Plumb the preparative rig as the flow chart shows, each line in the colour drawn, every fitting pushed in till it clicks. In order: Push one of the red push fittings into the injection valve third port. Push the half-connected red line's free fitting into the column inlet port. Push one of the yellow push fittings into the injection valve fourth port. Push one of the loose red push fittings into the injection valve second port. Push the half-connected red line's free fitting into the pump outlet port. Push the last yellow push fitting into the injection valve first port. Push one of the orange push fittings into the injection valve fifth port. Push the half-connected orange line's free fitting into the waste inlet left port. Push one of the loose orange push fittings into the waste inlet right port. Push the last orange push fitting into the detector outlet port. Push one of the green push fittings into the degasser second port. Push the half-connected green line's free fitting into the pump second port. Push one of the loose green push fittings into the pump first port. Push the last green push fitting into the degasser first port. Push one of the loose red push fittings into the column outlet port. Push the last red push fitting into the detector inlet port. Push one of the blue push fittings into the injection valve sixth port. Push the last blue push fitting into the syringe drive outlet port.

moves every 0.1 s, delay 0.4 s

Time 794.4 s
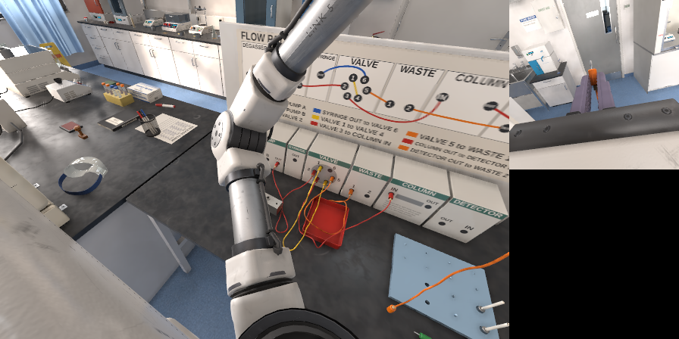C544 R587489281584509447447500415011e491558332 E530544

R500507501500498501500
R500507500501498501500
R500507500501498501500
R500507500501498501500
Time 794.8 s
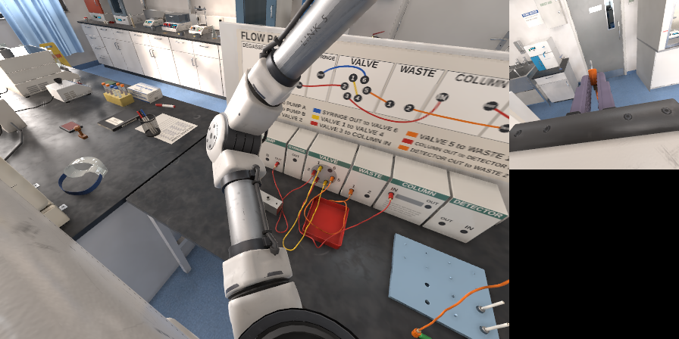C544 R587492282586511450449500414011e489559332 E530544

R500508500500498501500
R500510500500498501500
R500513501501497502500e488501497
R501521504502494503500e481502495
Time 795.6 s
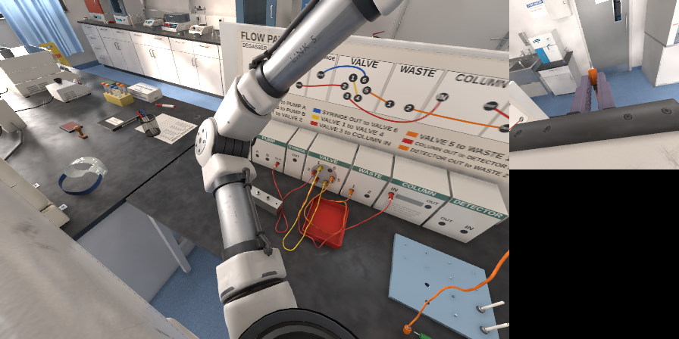C544 R588501282589516457456500410011e482561330 E530544

R506545542503484510500
R505546542502483510500
R505547541502483510500e477496487
R504549538501483510500e479494487
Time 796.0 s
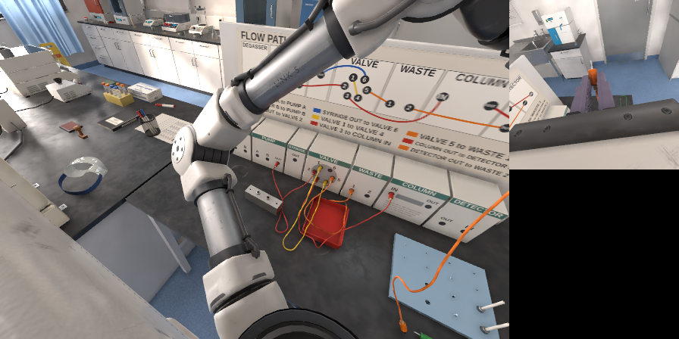C544 R590518294593526474473500404011e471564326 E530544

R504551534500484510500e482490487
R503553529500484510500e484487487
R502556526500484510500e489484488
R502557524499484509500e494483490
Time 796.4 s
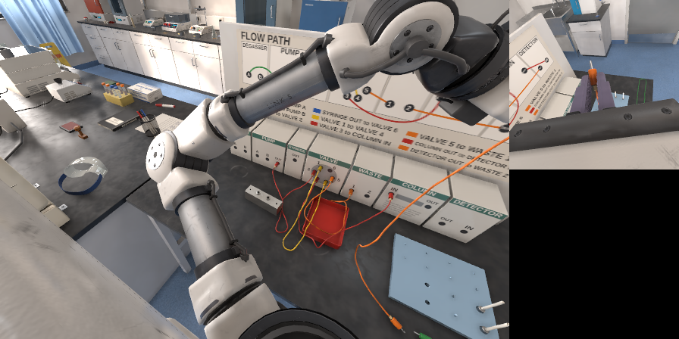C544 R591537311592540497497500400011e462563322 E530544

R502557523498484509500e498482493
R501557523498484509500e504483497
R500556522497484509500e510484501
R500556521497484509500
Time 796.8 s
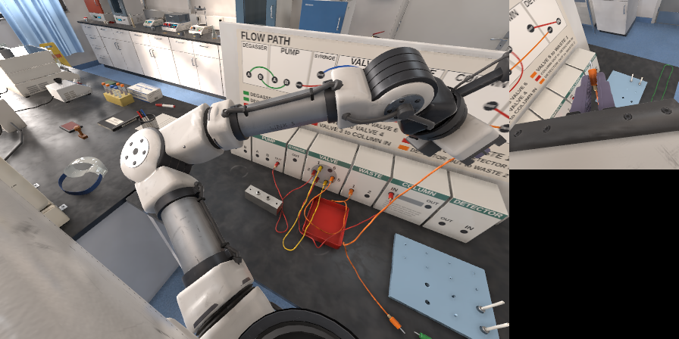C544 R593560322584551516519500402011e457558317 E530544

R501555522496484509500
R501555523496484509500e525500515
R502555523495484508500e527503516
R502555523495484508500e529508518
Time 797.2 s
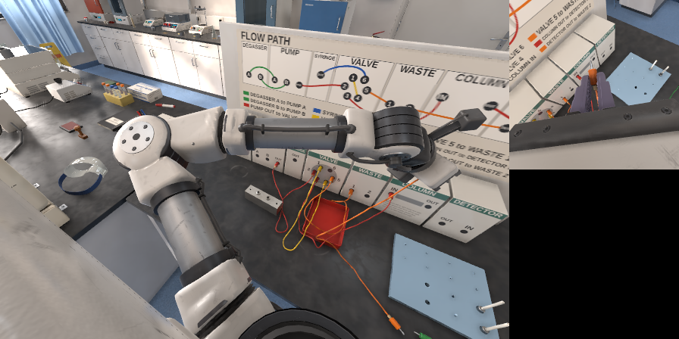C544 R593583331572562532540500409011e461552317 E530544

R502555523495484508500e531514519
R503555524494484507500e531518518
R504554524494484507500e532521517
R505552525493485507500e533524516
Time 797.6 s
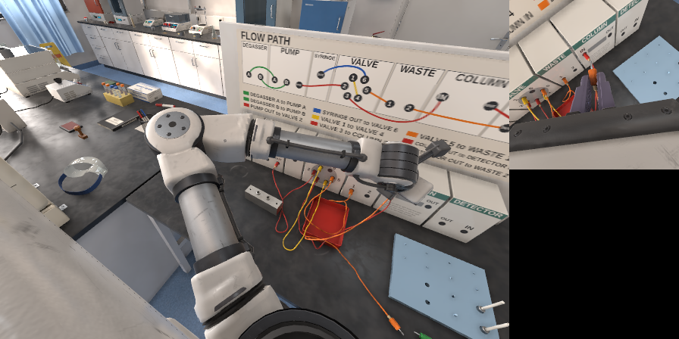C544 R594606341556572541560500420011e471554324 E530544

R506550526493485506500e533525514
R507547526494486505500e531524511
R508543524494487504500e529522508
R509536521496491503500
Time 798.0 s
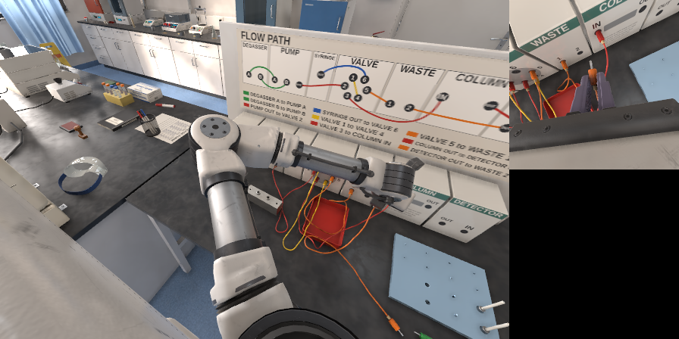C544 R595628351539581545576500435011e484562331 E530544

R509528518498495501500
R507521514
R505515510500500500500
R503508505
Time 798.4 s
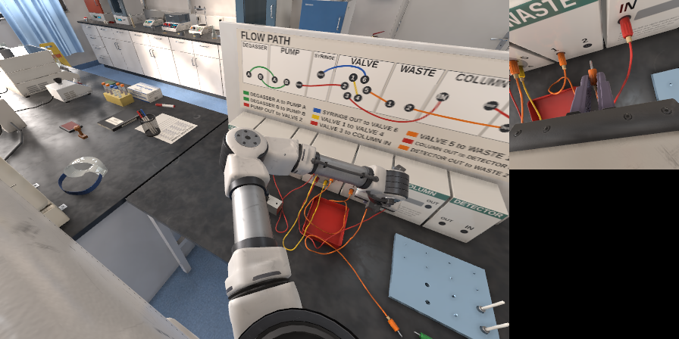C544 R598645361526586544586500449011e496571335 E530544

hold
R500500500
hold
hold
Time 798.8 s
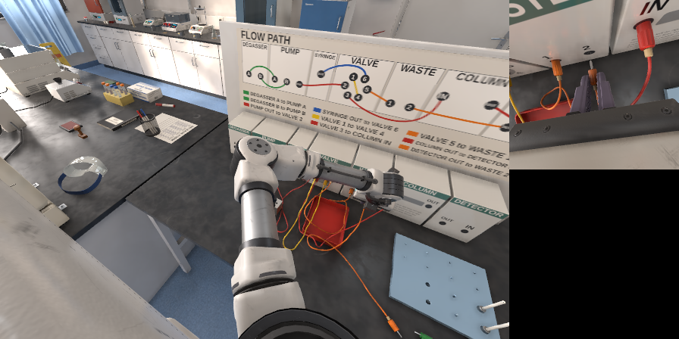C544 R601652365525587544587500450011e499576336 E530544

hold
hold
hold
hold
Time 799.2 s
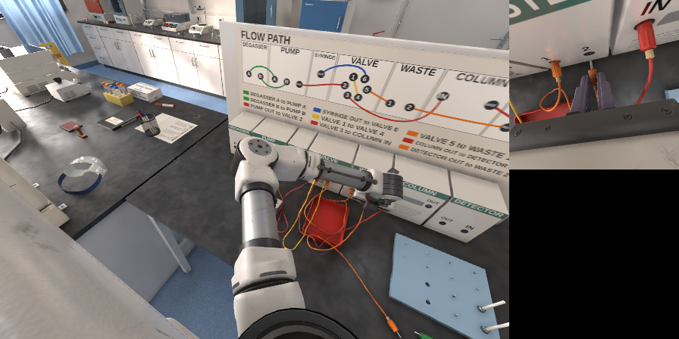C544 R601652365525586544587500450011e499576336 E530544

R502500503
R503500505
R504500506
R504500507e505498501
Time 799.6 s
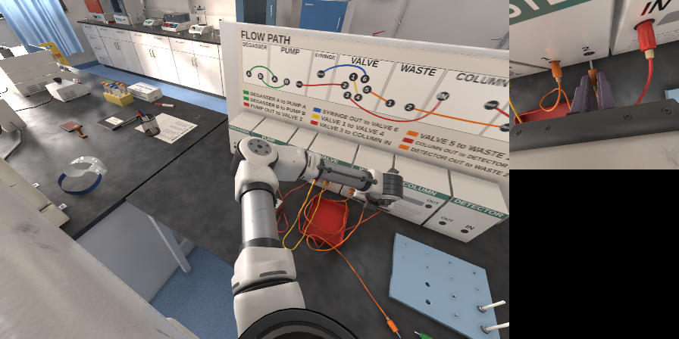C544 R601652365525586544587500450011e499576336 E530544

R504500507
R504500507
R504500508
R505500509
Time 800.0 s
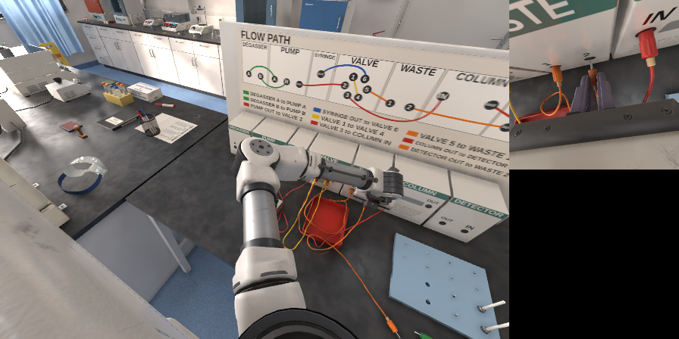C544 R602653368525587544587500450011e501577336 E530544

R505500509
R506500511
hold
hold
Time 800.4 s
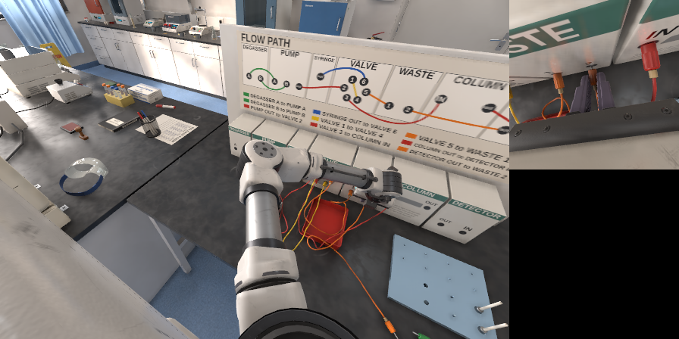C544 R603654370524587543587500450011e503578336 E530544

R502500505
R501500502
R500500501
hold
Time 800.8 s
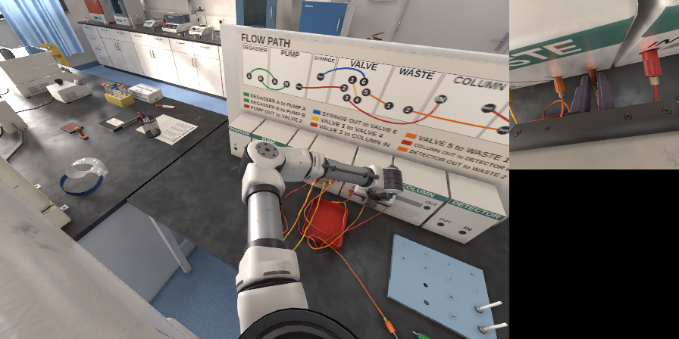C544 R604654371524588542587500450011e504579336 E530544

hold
R501497502
hold
hold
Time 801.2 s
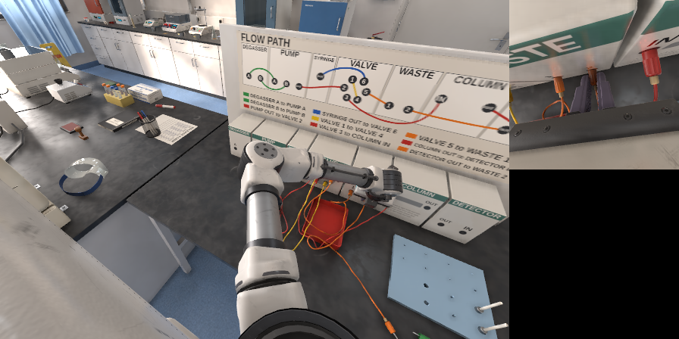C544 R604654370525587543587500450011e503579336 E530544

hold
hold
hold
hold
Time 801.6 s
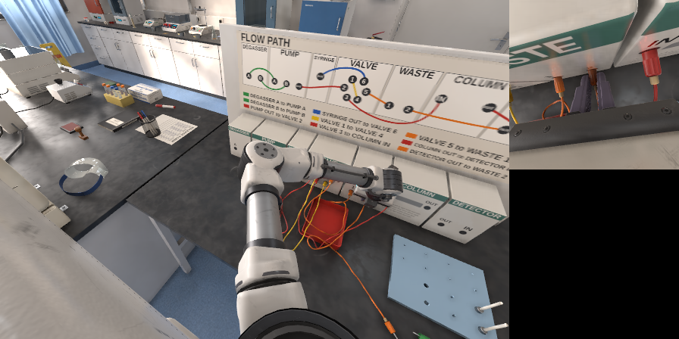C544 R604654370524587543587500450011e503579336 E530544

hold
hold
hold
hold
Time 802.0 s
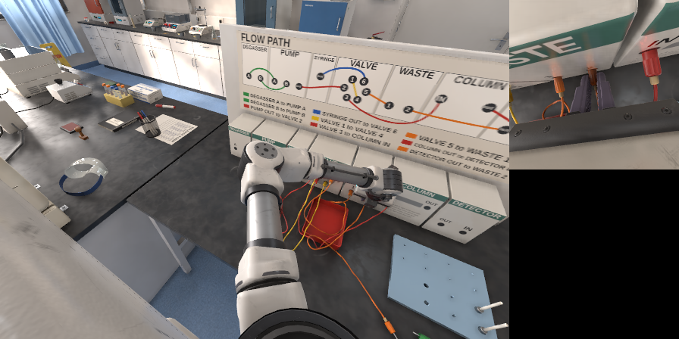C544 R604654370524587543587500450011e503579336 E530544

hold
hold
hold
hold
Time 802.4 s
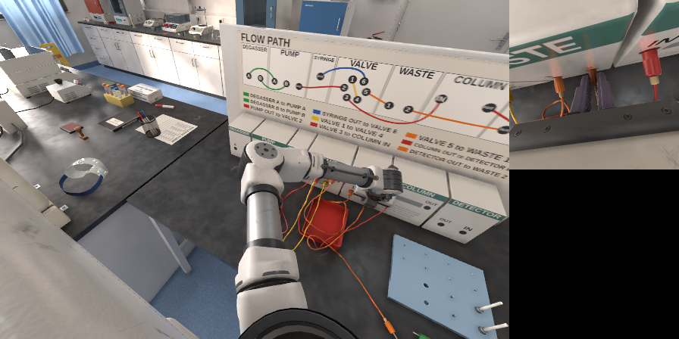C544 R604654370524587543587500450011e503579336 E530544

hold
hold
hold
hold
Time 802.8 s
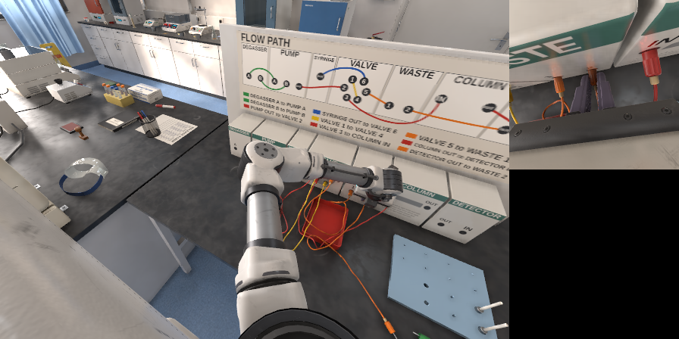C544 R604654370524587543587500450011e503579336 E530544

hold
hold
hold
hold
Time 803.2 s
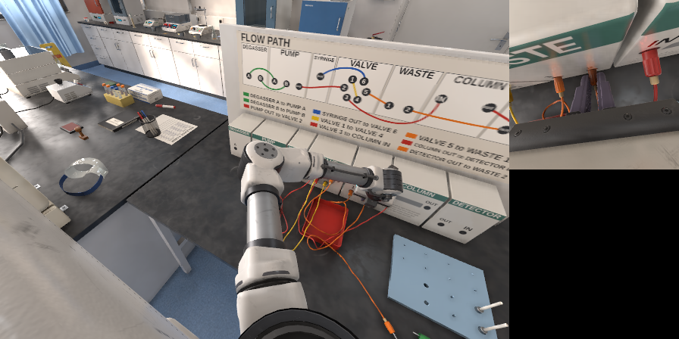C544 R604654370524587543587500450011e503579336 E530544

hold
hold
hold
hold
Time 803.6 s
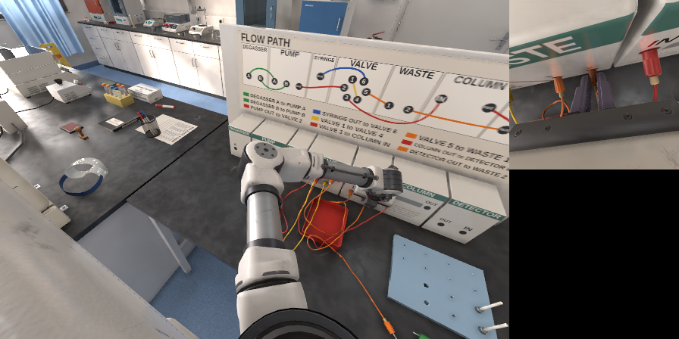C544 R604654370524587543587500450011e503579336 E530544

hold
hold
hold
hold
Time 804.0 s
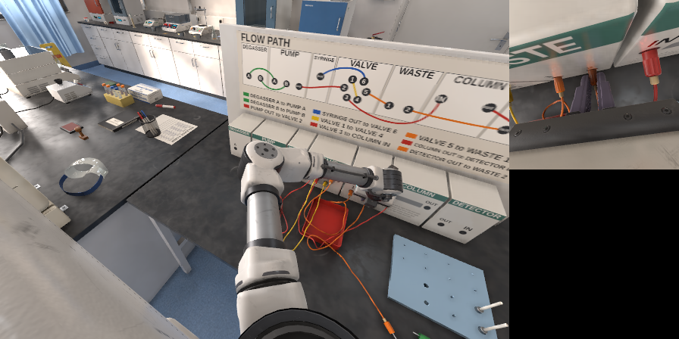C544 R604654370524587543587500450011e503579336 E530544

hold
hold
hold
hold
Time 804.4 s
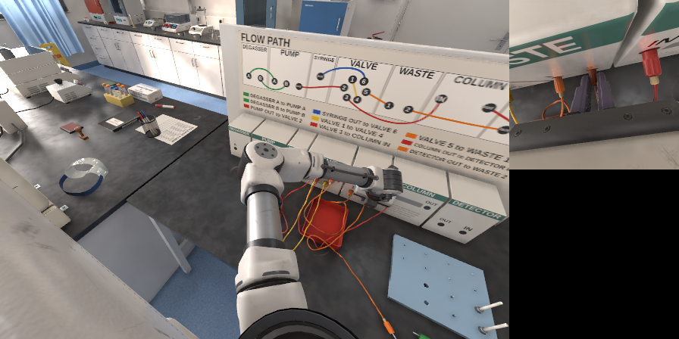C544 R604654370524587543587500450011e503579336 E530544

hold
hold
hold
hold
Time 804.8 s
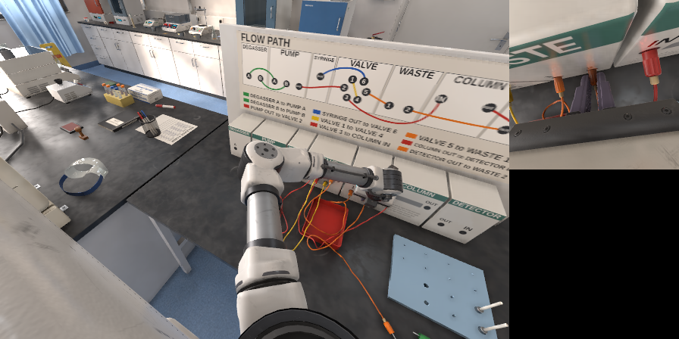C544 R604654370524587543587500450011e503579336 E530544

R500497502501500499515
hold
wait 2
R500500499
hold
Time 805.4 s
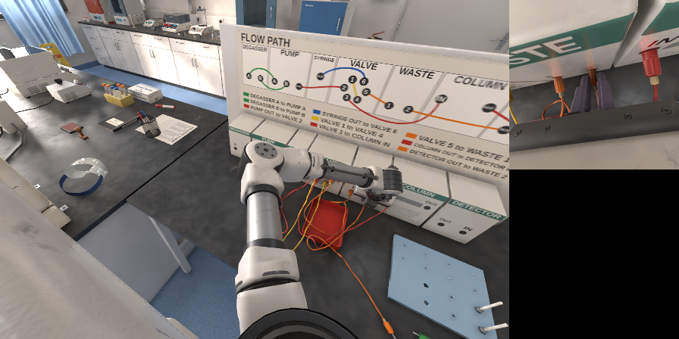C544 R604654370524587543587500450011e502579336 E530544

hold
R498493497
R495484493
R491475485499500501500
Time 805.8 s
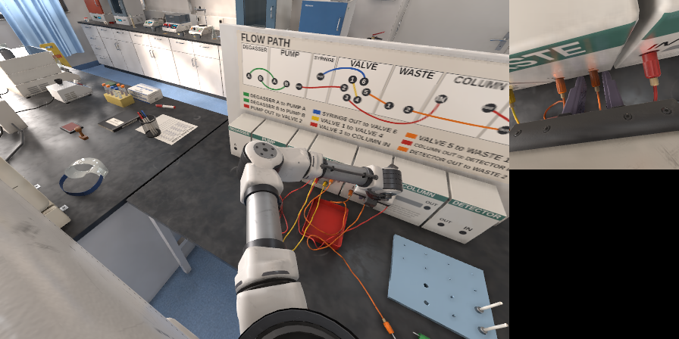C544 R604653371525587543587500450026e502579336 E530544

R487469477497500502500e486476497
R484468466495500503500e486474497
R482471457493500504500e487477496
R483475451492500505500e490479496
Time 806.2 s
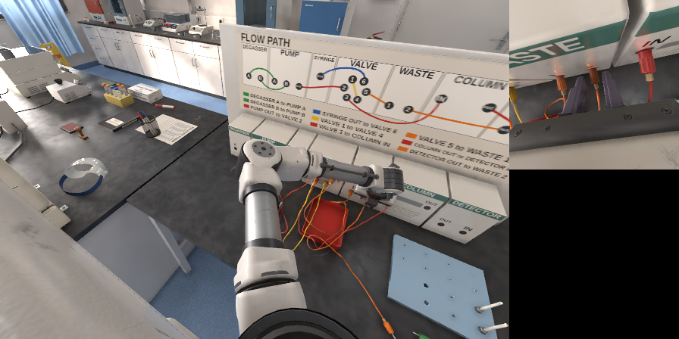C544 R602649369525587543587500450026e500576336 E530544

R483478450491500505500e493482496
R484478448491500505500e494483496
R484478447491500505500e496484497
R484478446491500505500e498485497
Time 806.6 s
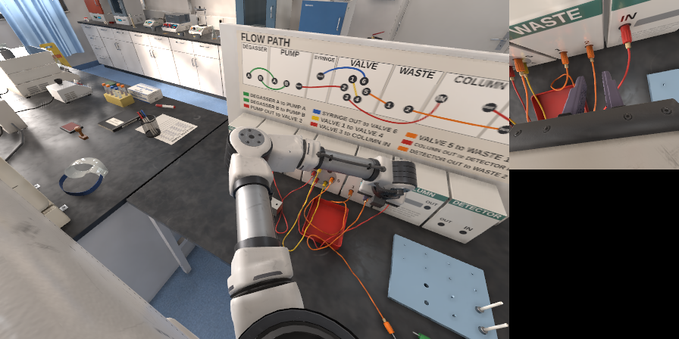C544 R596637354521590537587500450026e494566334 E530544

R484478448491500505500e499486497
R483478448491500505500e500487497
R483478447491500506500e502487497
R483478447491500506500e504488498
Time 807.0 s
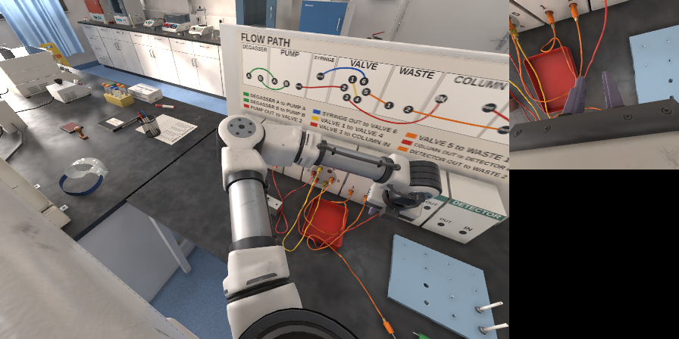C544 R589628333515595526587500450026e492559332 E530544

R484478447491500505500e505489498
R485480451491500505500e506490498
R486482455492500504500e507491498
R489484462493500504500
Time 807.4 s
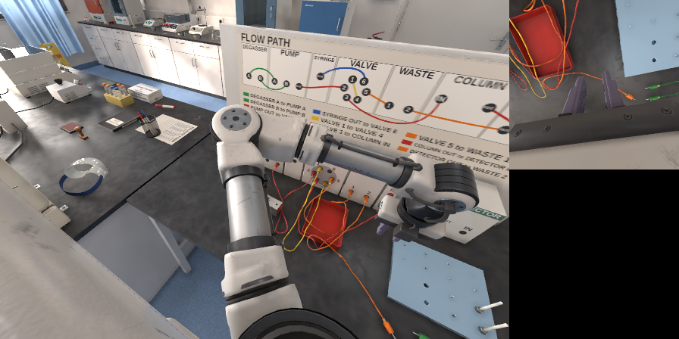C544 R583619312508599515587500450026e492554331 E530544

R491487469494500503500
R495492480
hold
R500499498499500501500
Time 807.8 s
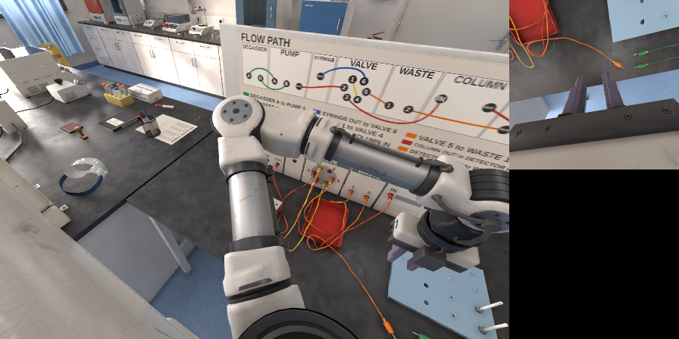C544 R577611292503600504587500450026e495550330 E530544

hold
hold
hold
hold
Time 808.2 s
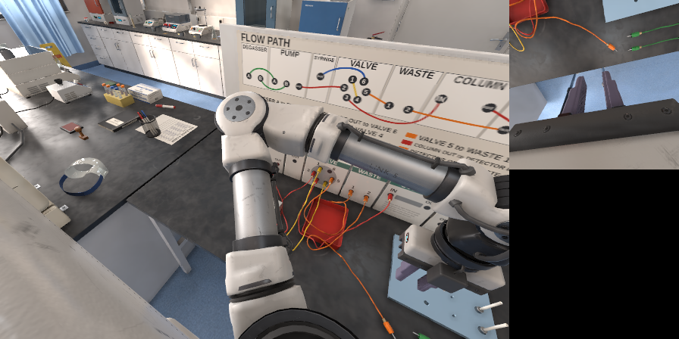C544 R575608286501600500587500450026e496549330 E530544

R500501500
R500502499
R500502499
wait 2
E499500
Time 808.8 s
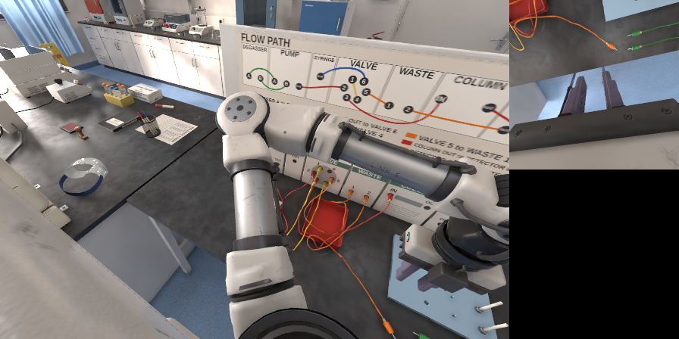C544 R575608286500600500587500451026e496549330 E530544

E484500
E455500
E420500
E393500
E382500
